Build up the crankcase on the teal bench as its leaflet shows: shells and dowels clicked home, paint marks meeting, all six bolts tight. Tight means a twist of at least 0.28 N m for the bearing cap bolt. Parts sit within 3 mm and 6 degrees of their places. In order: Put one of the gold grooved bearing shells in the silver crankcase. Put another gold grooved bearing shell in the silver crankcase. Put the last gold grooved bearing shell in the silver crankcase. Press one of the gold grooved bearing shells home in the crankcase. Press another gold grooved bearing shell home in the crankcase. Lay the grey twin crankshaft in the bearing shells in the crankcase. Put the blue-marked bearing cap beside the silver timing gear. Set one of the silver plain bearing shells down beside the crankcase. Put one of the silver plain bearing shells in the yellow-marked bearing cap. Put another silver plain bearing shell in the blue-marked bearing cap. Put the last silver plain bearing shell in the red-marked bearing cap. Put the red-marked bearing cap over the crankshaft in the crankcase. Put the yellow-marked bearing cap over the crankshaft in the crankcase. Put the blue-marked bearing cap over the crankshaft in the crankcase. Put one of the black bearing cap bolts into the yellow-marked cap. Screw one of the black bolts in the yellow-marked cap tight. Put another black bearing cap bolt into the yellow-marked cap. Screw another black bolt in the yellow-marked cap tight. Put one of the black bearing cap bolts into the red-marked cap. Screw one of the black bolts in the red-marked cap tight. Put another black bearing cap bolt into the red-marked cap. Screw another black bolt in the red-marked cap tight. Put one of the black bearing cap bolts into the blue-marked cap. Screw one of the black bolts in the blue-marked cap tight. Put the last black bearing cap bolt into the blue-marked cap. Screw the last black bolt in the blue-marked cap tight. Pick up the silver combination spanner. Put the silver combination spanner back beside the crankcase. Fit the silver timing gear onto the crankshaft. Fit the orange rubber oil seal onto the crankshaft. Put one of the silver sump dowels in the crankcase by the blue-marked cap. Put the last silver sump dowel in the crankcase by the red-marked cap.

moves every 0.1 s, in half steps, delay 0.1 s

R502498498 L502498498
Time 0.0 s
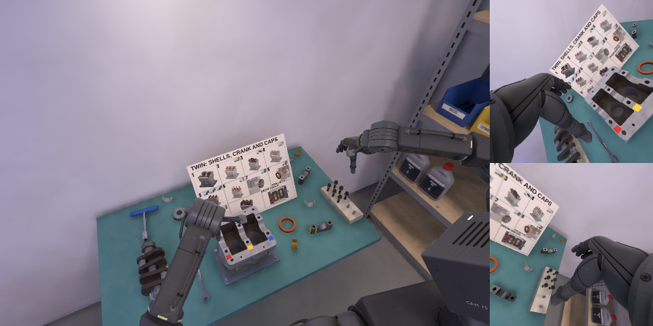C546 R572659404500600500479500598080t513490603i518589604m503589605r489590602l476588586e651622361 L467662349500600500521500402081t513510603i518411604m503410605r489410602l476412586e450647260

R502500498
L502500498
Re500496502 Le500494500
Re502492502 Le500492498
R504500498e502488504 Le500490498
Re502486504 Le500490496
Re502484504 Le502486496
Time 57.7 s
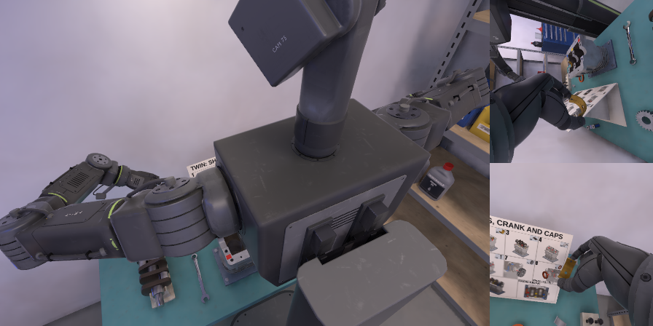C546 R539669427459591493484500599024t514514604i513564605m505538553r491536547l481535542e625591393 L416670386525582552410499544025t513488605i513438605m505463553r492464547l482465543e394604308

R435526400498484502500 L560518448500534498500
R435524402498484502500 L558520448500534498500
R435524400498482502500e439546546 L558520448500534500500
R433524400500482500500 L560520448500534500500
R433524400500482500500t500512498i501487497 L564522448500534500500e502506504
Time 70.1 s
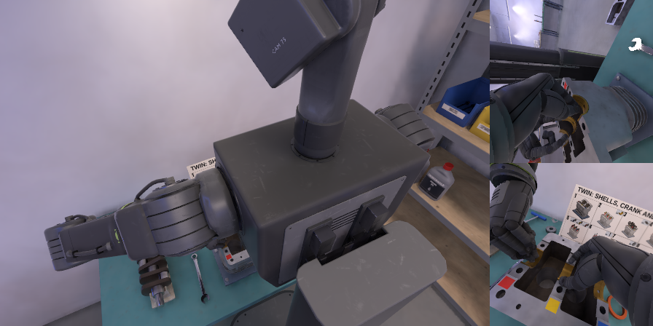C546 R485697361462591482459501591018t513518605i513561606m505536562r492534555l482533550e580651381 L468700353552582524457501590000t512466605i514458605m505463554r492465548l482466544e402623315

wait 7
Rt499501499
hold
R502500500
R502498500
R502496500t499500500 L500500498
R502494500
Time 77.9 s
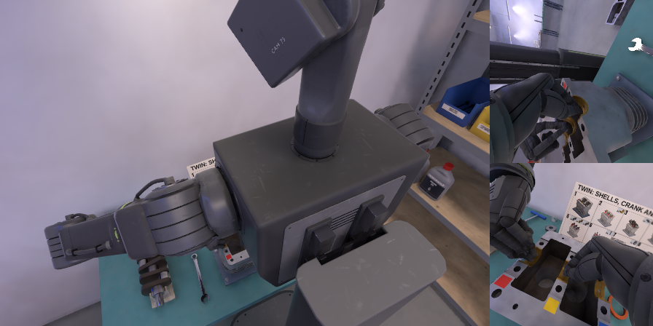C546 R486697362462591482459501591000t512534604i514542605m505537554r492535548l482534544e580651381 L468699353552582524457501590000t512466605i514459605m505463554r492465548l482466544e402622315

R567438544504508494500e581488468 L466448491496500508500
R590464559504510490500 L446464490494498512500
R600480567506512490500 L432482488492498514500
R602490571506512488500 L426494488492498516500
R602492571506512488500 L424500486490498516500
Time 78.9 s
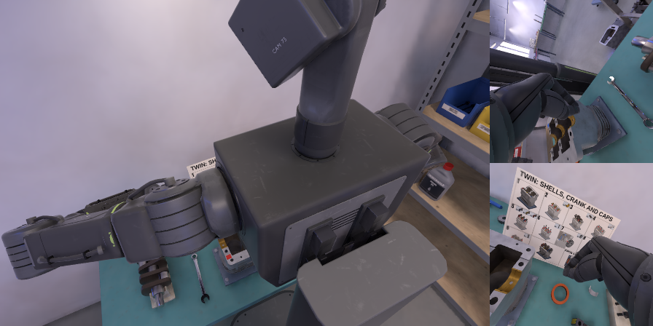C546 R522687387473596492473500596000t512534604i514542605m505537554r492535548l482534544e612633382 L442692348535592518455500589000t512466605i514458605m505463554r492465548l482466544e396610306

R592548561504518486500 L426502486490498516500e492474500
R588562559502520486500 L426502486492498516500e490468504
R584568556502520486500 L424502484492498516500e492468506
R584572556502520486500 L424502484493498518500
R584570556502520486500 L424500484491498518500e492472510
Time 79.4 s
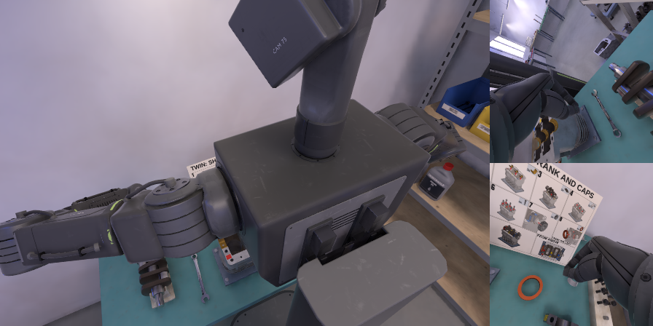C546 R540698400481598497486501599000t512534604i514542605m505537554r492535548l482534544e620623382 L426692345524596512454500589000t512466605i514458605m505463554r492465548l482466544e394605306

R580568554502520486500 L427502484492498516500e492472514
R571560548502518488500 L434502488492500514500
R557548540502514490500 L446500490494500512500
R543536529502510492500 L460500493494500510500
R529524519502508494500 L474500493
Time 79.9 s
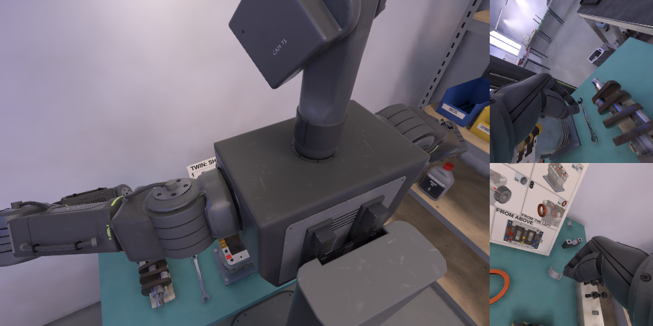C546 R555711411489599499499501600000t512534604i514542605m505537554r492535548l482534544e621622382 L412693343515599508453500588000t512466605i514458605m505463554r492465548l482466544e393600307

R516512510 L488500496498500504500
hold
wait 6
R500500498
hold
hold
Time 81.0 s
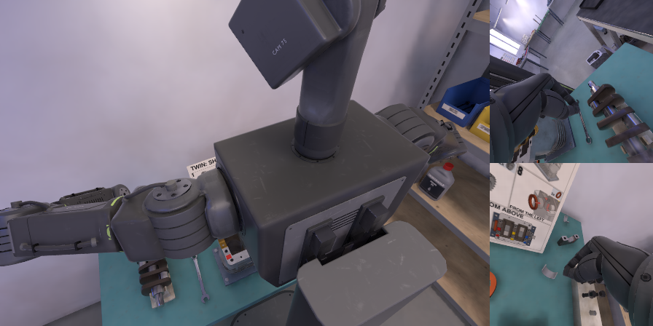C546 R558713413491600500501500600000t512534604i514542605m505537554r492535548l482534544e621623382 L409693342512599506453500588000t512466605i514458605m505463554r492465548l482466544e393600307

hold
Lt501493498i501505498
Lt500503501i500493502m500502509
Lt500520502i500473503m499494532r500500502l500500501
Lt499535501i503463501m499471547r500500503
Lt501538498i504464497m500452538r500501503l500501504
Lt501527496i505476496m501459518r500501505
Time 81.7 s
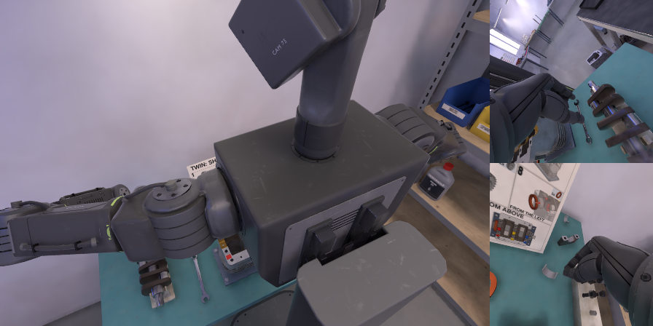C546 R558713413491600500501500600000t512534604i514542605m505537554r492535548l482534544e621623382 L409693342512599506453500588024t512484607i514437608m504458587r492465550l482466545e393600307

Li504486497m501477503l500500503
Li502491497m501487500r500501502l500500501
Lr500500501l500501502
hold
hold
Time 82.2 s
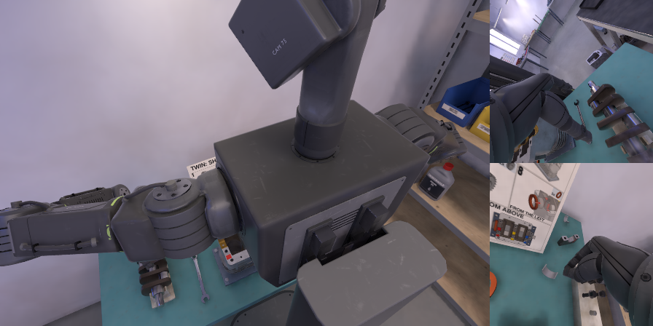C546 R558713413491600500501500600000t512534604i514542605m505537554r492535548l482534544e621623382 L409693342512599506453500588081t513510603i519414605m505412605r492466555l482467549e393600307

hold
hold
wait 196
L500508496500500502500t500496501i500501500m500501500
L498520496498502506500t500490502i500507501m500507500
L496538496496504508500i500511500m500512500
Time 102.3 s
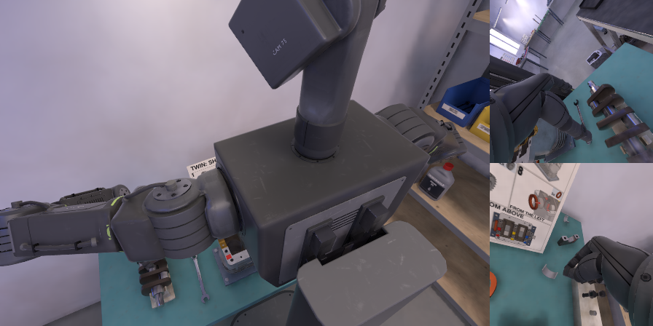C546 R558713413491600500501500600000t512534604i514542605m505537554r492535548l482534544e621623382 L409694342512599506453500588081t513509604i519414605m506411605r492466555l482468550e393600307

L494550494494506510500t500493500m500511500
L494556494494506512500t500496500m500505500e511526540
L494558494494506514500t500497500i501500499m500503500
L494560496496506512500t500496500i500502500m500503500
L494562496496506512500t500498500i501500500m500501500
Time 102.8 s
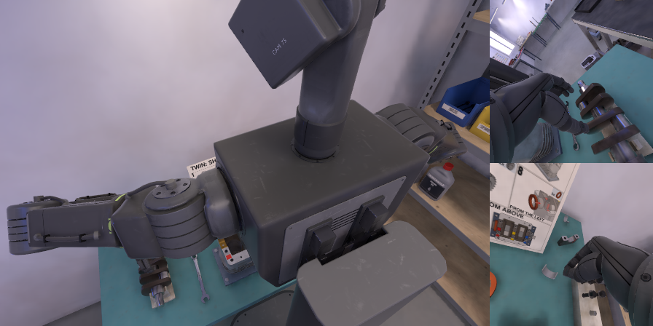C546 R558713413491600500501500600000t512534604i514542605m505537554r492535548l482534544e621623382 L407705341504600502456500590062t513499605i520424605m505423605r492466555l482468550e395605314

L496562496
L498562496498502506500i500499500
R500498498 L500556496
L500548498
L500536498
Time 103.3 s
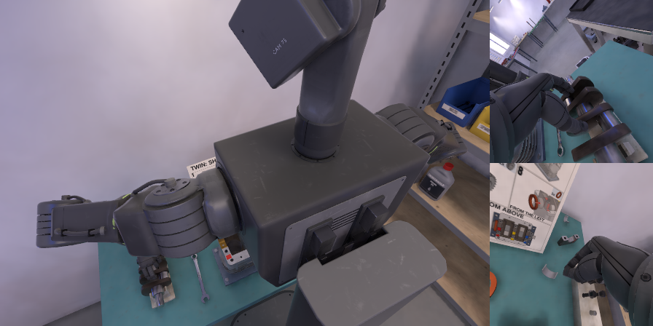C546 R558713413491600500501500600000t512534604i514542605m505537554r492535548l482534544e621623382 L406717341500600500458500591060t513497605i520424605m505424605r492466555l482468550e399613320

L500526498
L502514498
hold
hold
hold
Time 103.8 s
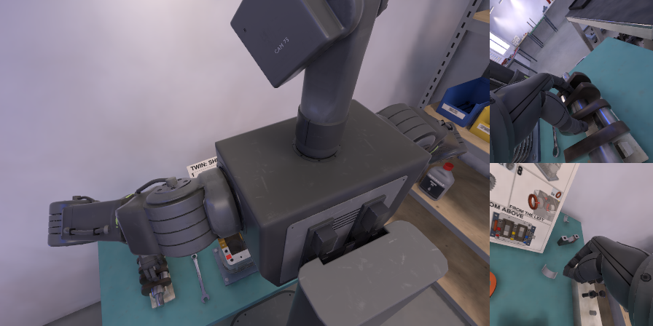C546 R558713413491600500501500600000t512534604i514542605m505537554r492535548l482534544e621623382 L406721341500600499458501591060t513497605i520424605m506424605r492466555l482468550e401617322

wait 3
Lm499499501
hold
Lt500498500i500503500m500502501
Lt500493500i500509500m501506500
Lt500489500i500513500m501511500
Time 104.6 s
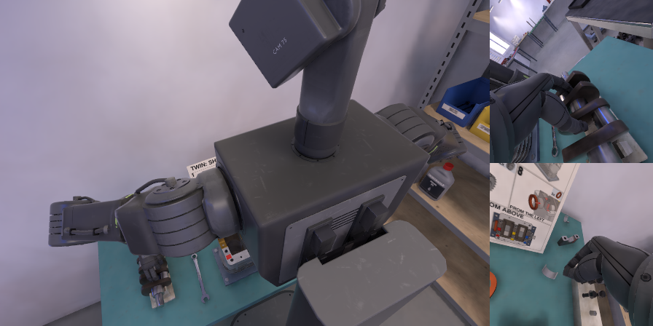C546 R558713413491600500501500600000t512534604i514542605m505537554r492535548l482534544e621623382 L406722341500600499458501591056t513496605i520426605m505428606r492466555l482468550e401618322

Lt500489500i500513500m500512500
Lt500495500i500501500m500501499
Lt501479497i499505499m500506497r500500498l501499498
Lt502465492i499512498m500513495
Lt503462490i499516497m499516495r500500497
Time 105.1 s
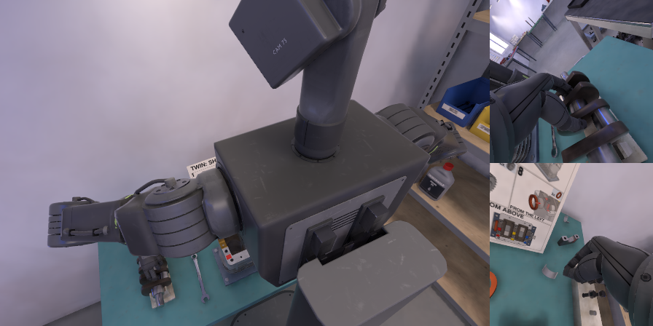C546 R558713413491600500501500600000t512534604i514542605m505537554r492535548l482534544e621623382 L406722341500600500458500591046t513492605i520433605m505433605r492466554l482467549e401617322

Lt503461488i498520496m499519494l500500498
Lm499520494r500500498
Lr499500498l500500498
Lr499500498l500500498
hold
Lm500519494r500499498l500499498
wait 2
Li499519496r500499498l500499499
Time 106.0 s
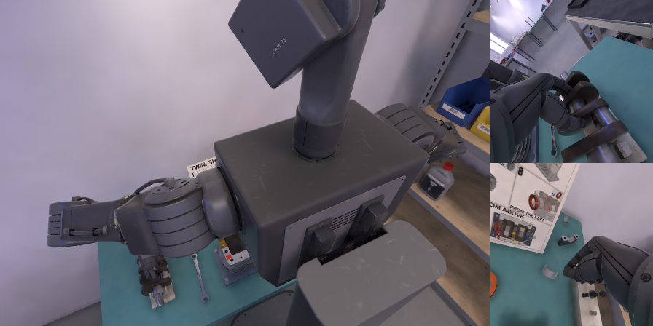C546 R558713413491600500501500600000t512534604i514542605m505537554r492535548l482534544e621623382 L406722341500600500458500591044t513491605i520434605m506434605r492465548l482465544e401617322

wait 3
L500492498
L502486498
L502474498
L502462498
L502454498
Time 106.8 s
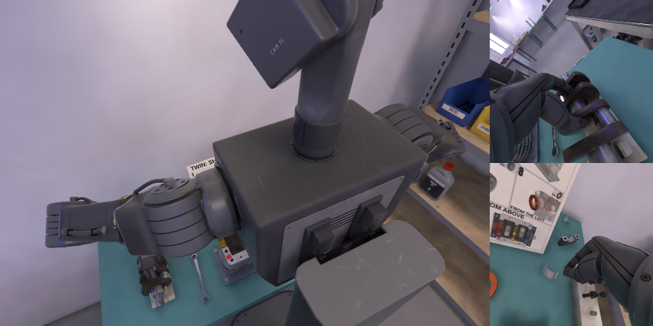C546 R557713413491600500501500600000t512534604i514542605m505537554r492535548l482534544e621623382 L406721341500600500458500591044t513491605i520434605m506434605r492465547l482465543e401617322

L502452498e484466490
L502460500
L500470500t498519507i501492503m500492505r500502508l501502507
L500502500
Lm500491504
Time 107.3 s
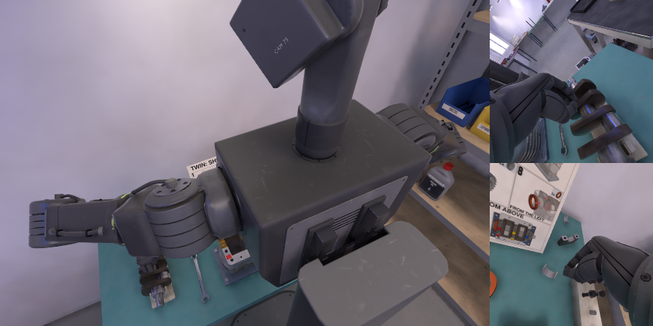C546 R558713413491600500501500600000t512534604i514542605m505537554r492535548l482534544e621623382 L406712341499600500458500591007t514466600i519446604m505447603r492466551l482466547e397611319

hold
hold
hold
L500498498
hold
hold
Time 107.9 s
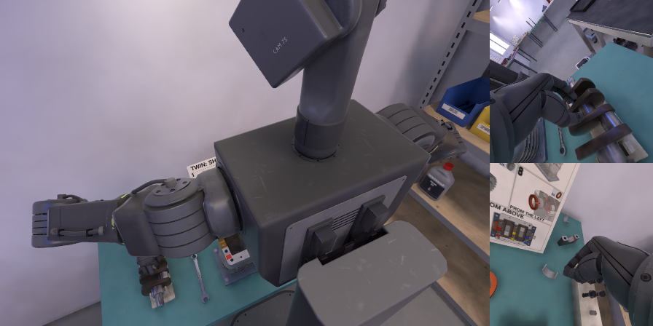C546 R558713413491600500501500600000t512534604i514542605m505537554r492535548l482534544e621623382 L406714341500600500458500591026t513480604i520441605m505441605r492467555l482467550e398612319

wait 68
Rl500500501
Rm500500501r500500501
hold
hold
hold
hold
hold
hold
hold
hold
hold
hold
hold
hold
hold
hold
hold
hold
hold
hold
hold
hold
hold
hold
hold
hold
hold
hold
hold
hold
hold
hold
hold
hold
hold
hold
hold
hold
hold
hold
hold
hold
hold
hold
hold
hold
hold
hold
hold
hold
hold
hold
hold
hold
hold
hold
hold
hold
Ri501493498
hold
Rt501509497i501492497
R500498498 L502496498
R496488494500494500500m500500499r500500499l500500499 L502480498
R490476490500488498500 L500462500500498502500
R482458485502480496500 L498456508500486504500
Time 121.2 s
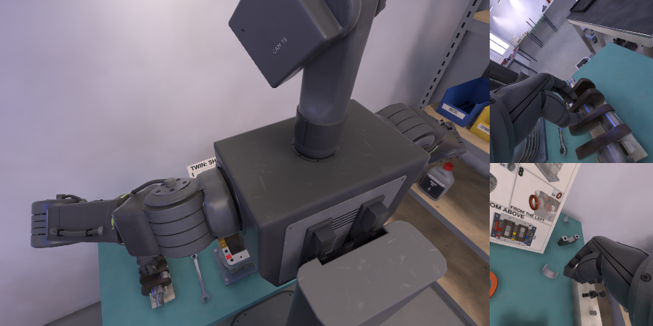C546 R557713413491600500501500600000t512534604i514542605m505537555r492535549l482534544e621623382 L406713341500600500458500591026t513480604i520441605m505441605r492467555l482467550e398611319

R473446479502474494500 L499462518498474508500
R469438477502470494500 L499474526496464512500
R467436477500466494500 L499486530496458514500
R467434477500466494500 L497494532496456514500
R467436477502466494500 L497498532496456514500
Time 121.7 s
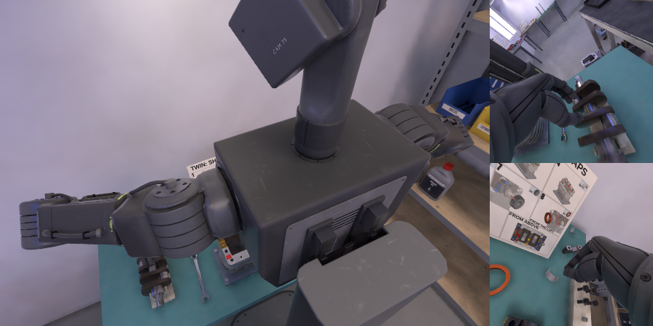C546 R552702409495600500483499599000t512534604i514542605m505537554r492535548l482534544e623618383 L406706344493600498443498582026t513480604i520441605m505441605r492467555l482467550e396608318

R467440477502466496500 L497500532496458514500
R465448479502466496500 L497500530496458514500
R463456479500466498500 L499502530496458514500e507504522
R463462479500466498500 L499502530496456514500
R463468481500466498500 L497502530496456514500
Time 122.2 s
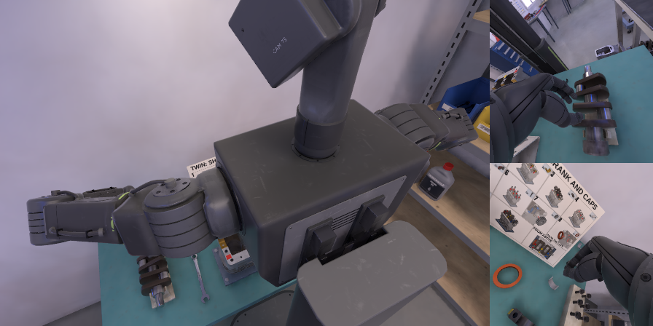C546 R545690405499600500459500591000t512534604i514542605m505537554r492535548l482534544e624614385 L405707351485599492421493561026t513480604i520441605m505441605r492467555l482467550e397609321

R461472481500466500500 L497502532496458514500
R459478481500466500500 L497504532496458514500
R457482483500466500500 L497504532496458514500
R457484483500466500500 L497504530496458516500
R455484483500466502500 L497502530496458516500
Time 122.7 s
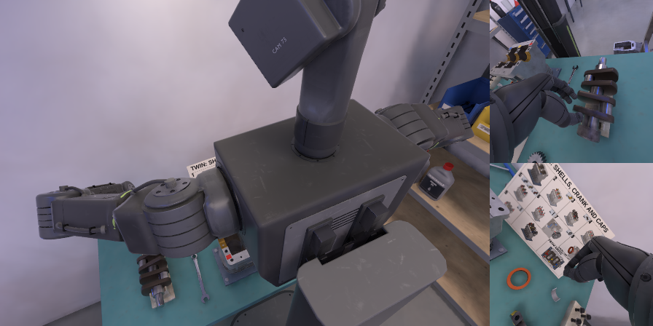C546 R537685401500600500439500579000t512534604i514542605m505537554r492535548l482534544e622614387 L403707358479596483407486534026t513480604i520441605m505441605r492467555l482467550e399611325

R457484483500466502500 L495502532498456516500
R457484483500466500500e481504523 L495502532498456514500
R457482483500466500500 L495502532498456514500
R457482483500466500500 L497502532496458514500
R457482483500466502500 L497502532496458514500
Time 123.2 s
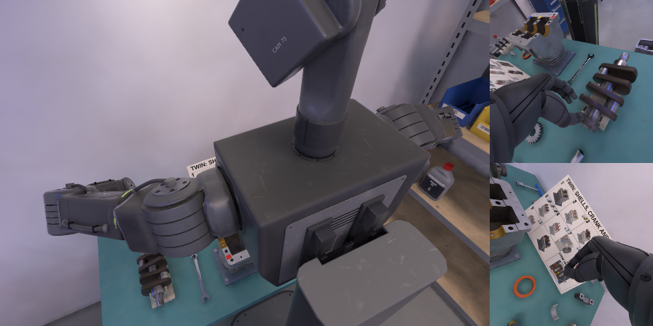C546 R528682398500600500421500562000t512534604i514542605m505537554r492535548l482534544e619616391 L402708364476593473403476505026t513480604i520441605m505441605r492467555l482467550e400612327

R459484483500466500500 L497502532496458514500e509500522
R463486483500468500500 L497502528498462514500
R468486485500472500500 L495502524498466512500
R476490489500478502500 L497502518498474508500
R482492491500486502500 L498500512498482506500
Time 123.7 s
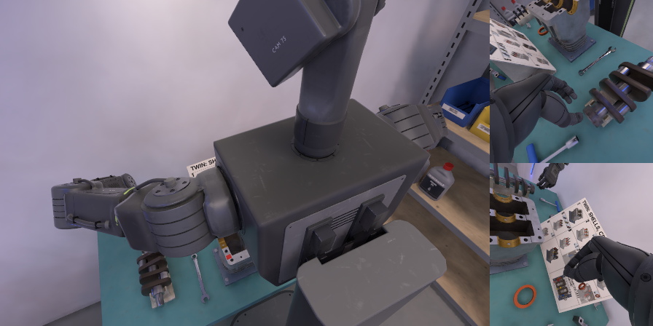C546 R520679395500600500409500542000t512534604i514542605m505537554r492535548l482534544e614617395 L401709370476590464408467478026t513480604i520441605m505441605r492467555l482467550e402612331

R490496494500492500500 L500500506500490504500
hold
hold
hold
L502498498
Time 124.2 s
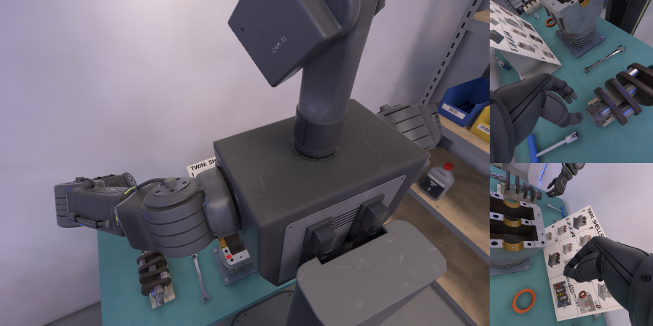C546 R517678394500600500406500535000t512534604i514542605m505537554r492535548l482534544e612618396 L401709372477589461411464471026t513480604i520441605m505441605r492467555l482467550e403613332

hold
L504498500 B500502500
L506498502 B499503500
L508498504 B499504500
L510498506 B499505500
L514498508 B499507500
L516500510 B498507500
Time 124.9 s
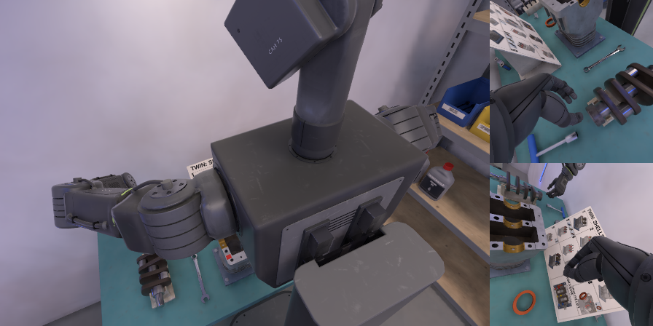C546 R516678394500600500407500535000t512534604i514542605m505537554r492535548l482534544e610618395 L401709372477589461411464471026t513480604i520441605m505441605r492467555l482467550e401613331

L518500511 B498508501
L522498513 B498509501
L524498515 B498511500
L524498515 B497512500
L527498517 B497512500
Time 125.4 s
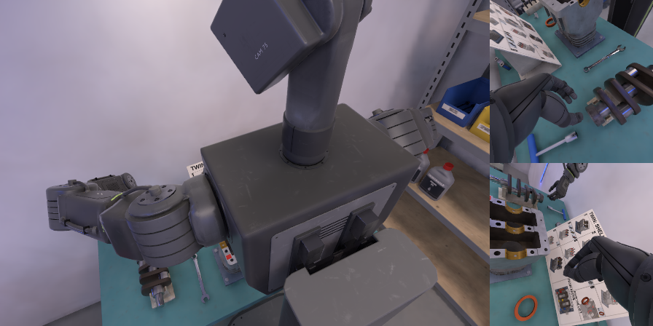C546 R512678391500600500406500535000t512534604i514542605m505537554r492535548l482534544e606618393 L400709372477589461411464471026t513480604i520441605m505441605r492467555l482467550e398613330

L529498517 B497513500
L531498519 B497514500
L531500521e513500526 B497514501
L533500521 B497514501
L535498523 B497515500
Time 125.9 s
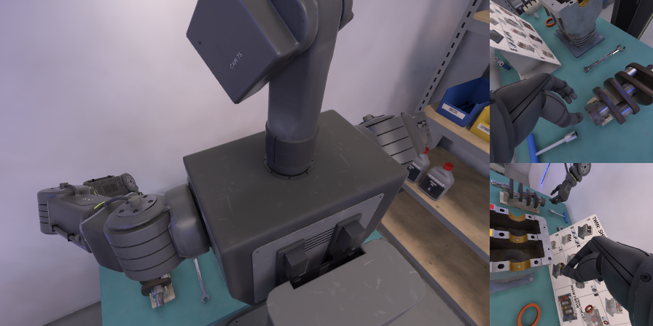C546 R506678386500600500406500535000t512534604i514542605m505537554r492535548l482534544e600618388 L400709372477589461411464471026t513480604i520441605m505441605r492467555l482467550e394613329

L535498523 B497516500
L537498525 B496517500
L535498525 B496517501
L537498523 B496517501
L537498523 B496516500
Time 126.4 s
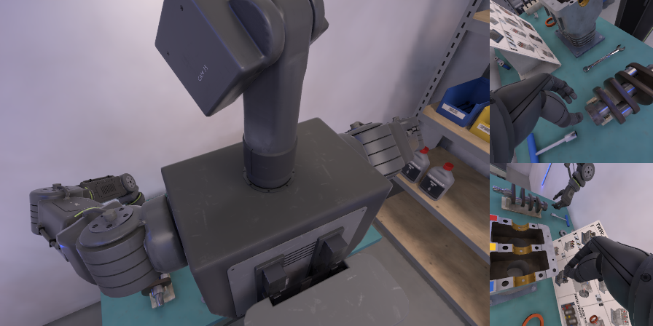C546 R499678381500600500406500535000t512534604i514542605m505537554r492535548l482534544e593618383 L400709372477589461411464471026t513480604i520441605m505441605r492467555l482467550e390614328

L539500525 B496516500
L539498527 B497517501
L539498525 B497517501
L537500525 B496516500
L535500523 B496516500
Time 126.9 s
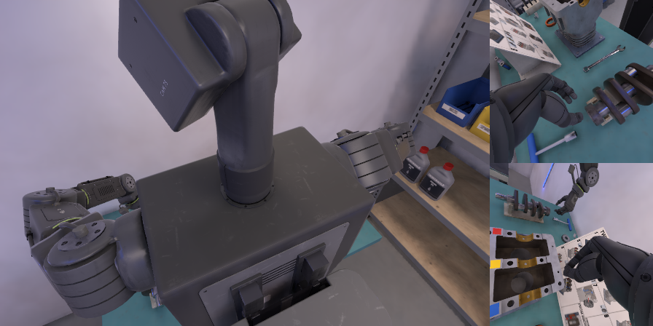C546 R491678375500600500406500535000t512534604i514542605m505537554r492535548l482534544e586618378 L400709372477589461412464470026t513480604i520441605m505441605r492467555l482467550e386615327

L537498523 B497516500
L535498523e527502527 B497515500
L533498523 B497514501
L533498521 B497514501
L531498519 B497514500
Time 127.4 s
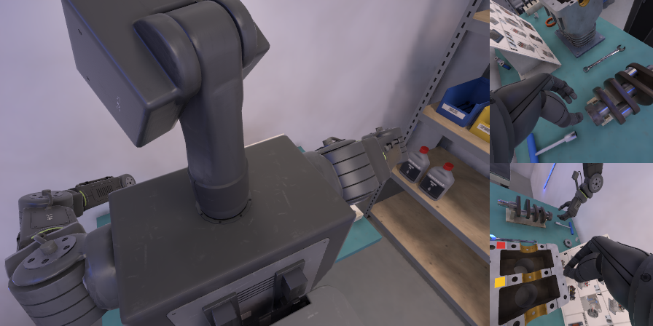C546 R484678370500600500406500535000t512534604i514542605m505537554r492535548l482534544e579618373 L400709372477589461411464470026t513480604i520441605m505441605r492467555l482467550e384616327

L529498517 B497513500
L526498515 B497512500
L526498515 B497511500
L524498515 B498510500
L522500513 B498508501
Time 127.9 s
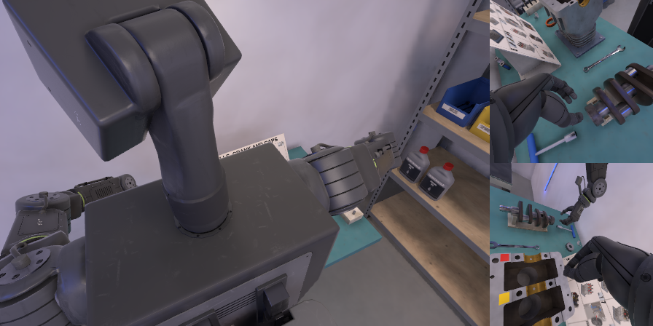C546 R478678366500600500406500535000t512534604i514542605m505537554r492535548l482534544e573618369 L400709371477589461412464470026t513480604i520441605m505441605r492467555l482467550e383617326

L518500511 B498508501
L516498510 B499507500
L514498508 B499506500
L510498506 B499504500
L510498504 B499503500
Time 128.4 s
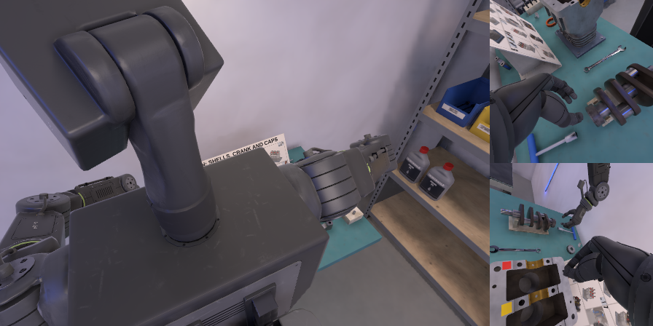C546 R475678364500600500406500535000t512534604i514542605m505537554r492535548l482534544e570618367 L400709372477589461412464470026t513480604i520441605m505441605r492467555l482467550e383618325

L508498502 B500502500
hold
hold
hold
hold
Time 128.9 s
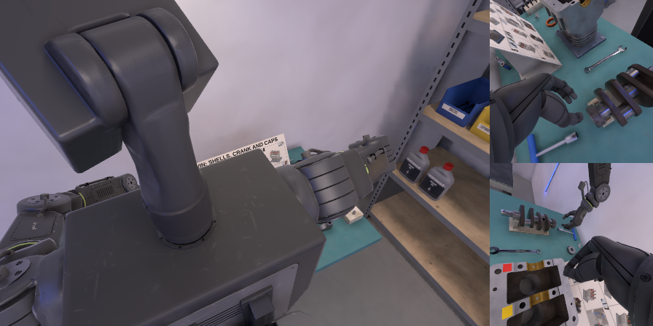C546 R474678363500600500406500535000t512534604i514542605m505537554r492535548l482534544e569618366 L401709372477589461412464470026t513480604i520441605m505441605r492467555l482467550e383618325

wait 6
Lt500501500i500498500m500501500
Lt500508502i499490502m499508495
Lt500519501i497480501m499520479
Lt500526499i495476499m500520467
Lt500522497i495481496m501510468
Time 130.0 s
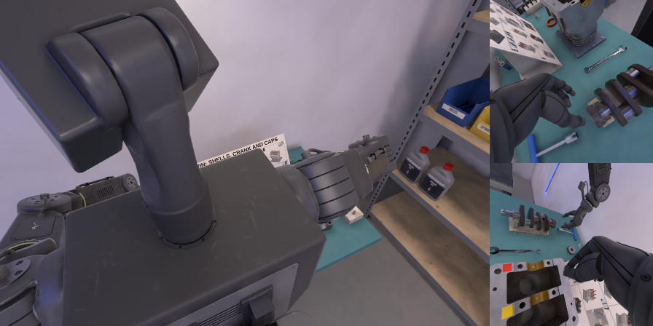C546 R474678363500600500406500535000t512534604i514542605m505537554r492535548l482534544e569618366 L401709372477589461412464470039t513493606i518426607m504457591r492467555l482467550e383618325

Li496490497m501503481
hold
Lm500501495
hold
hold
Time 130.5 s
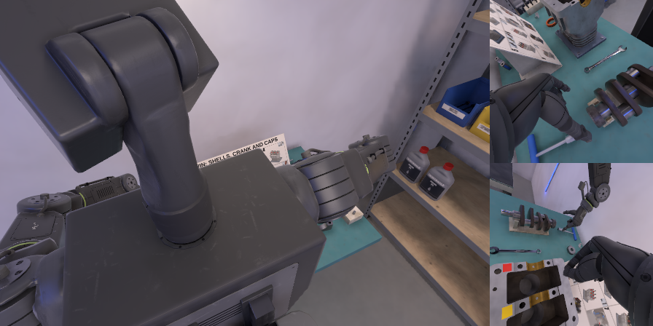C546 R474678363500600500406500535000t512534604i514542605m505537554r492535548l482534544e569618366 L401709372477589461412464470059t513510603i513414605m505464565r492467555l482467550e383618325

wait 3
Rt501507498i501495498
Rt501497501i500507502m500498509
Rt501480502i500526503m499506532r500500502l501500501 Li500498499
Rt499469502i503537501m499529547
Rt500463499i505536498m500548539r500499505l501499504
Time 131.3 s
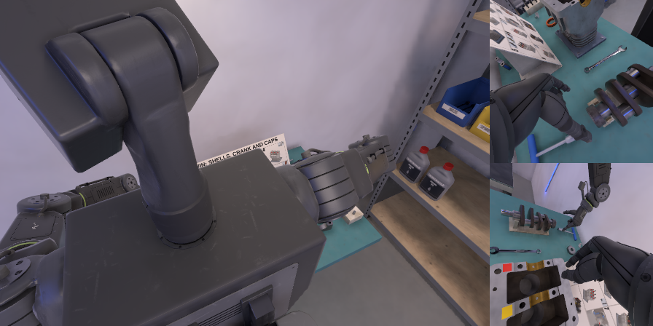C546 R474678363500600500406500535010t513524606i514557608m505537576r492535549l482534544e569618366 L401709372477589461412464470059t513510603i513414605m505464562r492467555l482467550e383618325

Rt500472496r500499503l500499503
Ri504514496m501523503
Ri502507498m501513499r500500502l500500501
Rl500500501
Rm500505500r500500503l500500503
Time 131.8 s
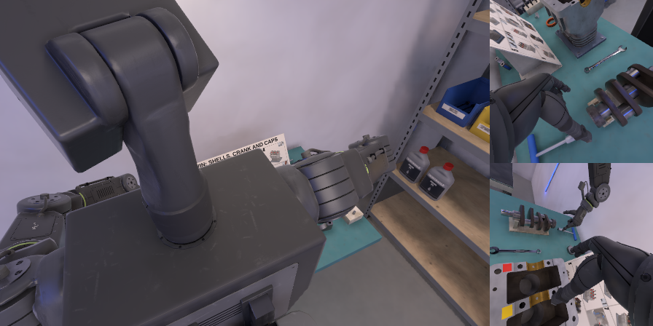C546 R474678363500600500406500535080t512490603i520587605m505587605r492534554l482533548e569618366 L401709372477589461412464470058t513510603i513415605m505464562r492467555l482467550e383618325

hold
hold
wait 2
R500502498
R500512498e498512502 L500496498e494504500
R500522498e498524502 Le486508498
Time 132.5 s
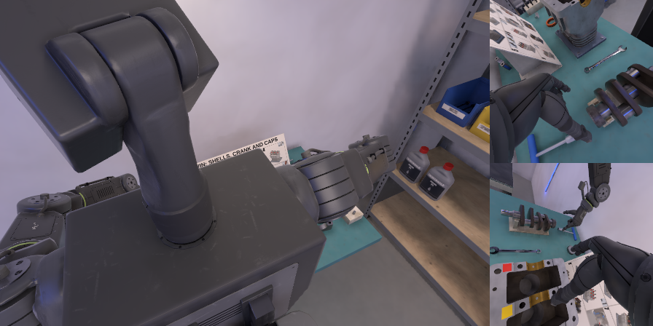C546 R474678363500600500406500535080t512490603i520589604m505590605r492534556l482533550e569618366 L401709372477589461412464470058t513510603i513415605m505464562r492467555l482467550e383618325

R500532498e498534502 Le480510497
R500534498e500536502 L500498496e480512497
R500530498e500532500 L500500496e484512498
R500520496
R500510496
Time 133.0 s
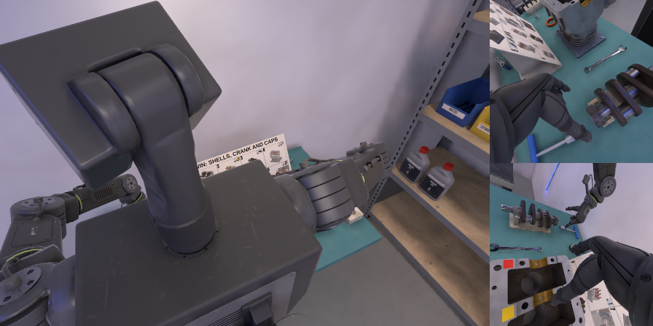C546 R474684363500600500406500535080t512490603i520589604m505590605r492534556l482533550e569624366 L401709372477589461412464470059t513510603i513414605m505464562r492467555l482467550e379620325

hold
hold
hold
hold
hold
L500498498
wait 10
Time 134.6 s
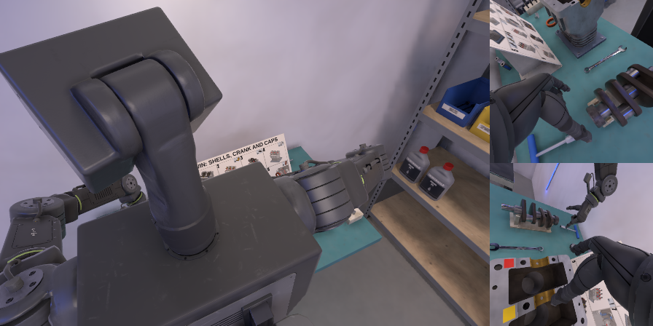C546 R474685363500600500406500535080t512490603i520589604m505590605r492534556l482533550e569625366 L401709372477589461412464470059t513510603i513413605m505464562r492467555l482467550e378620325

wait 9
R486500486502492498500t500507502i500498501m500498500 L500500498t500494502i500502501
R467502475502484496500t500513501i500492501m500492500 L500502496t500492502i500503501
R443504458504474492500t500516501i500488501m500488500 L498506496t500485503i500510503m500500499r500499499l500500499
R424502444504466488500t500512500i500488500m500488500 L496508494t500499500i500503500m500499500r500500501l500501500
R412502437506460486500t500504500i500489500m500488500 L496508494t500494501i500507501m500500499r500499500l500500499
